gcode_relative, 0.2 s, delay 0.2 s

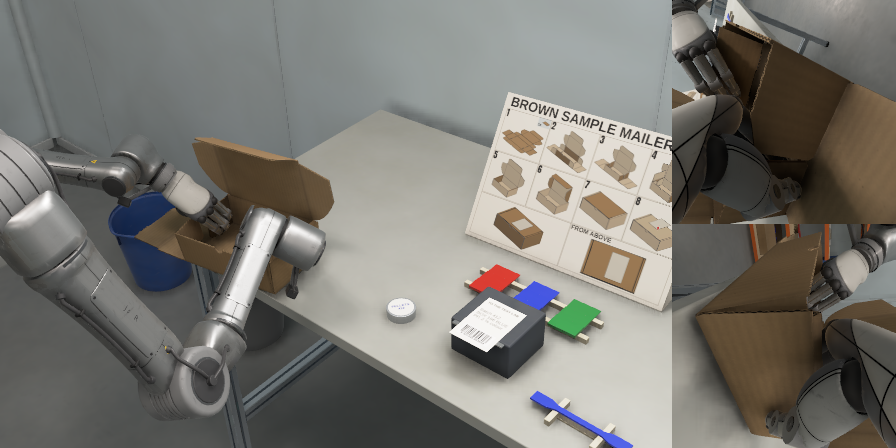R 642 -127 850, 73 16 -67, -16 99 7, 16, tips 17 38 133, 26 72 135, 6 69 135, -11 66 131. L 609 104 821, 54 0 -84, 1 100 1, 0, tips 18 -44 134, 21 -58 135, 6 -56 134, -12 -54 131. Base. Camera -249 -1177 1846, 56 60 -57, 69 -72 -8

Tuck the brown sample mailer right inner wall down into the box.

T1 G91 G1 X-0.9 Y0.4 Z-1.0 A3.0 B0.6 C0.0 S1.3
T1 M100 (thumb) -0.5 -5.8 3.6
T1 M100 (index) 1.0 3.7 1.6
T1 M100 (middle) 0.8 2.3 0.7
T1 M100 (ring) 0.0 1.2 0.2
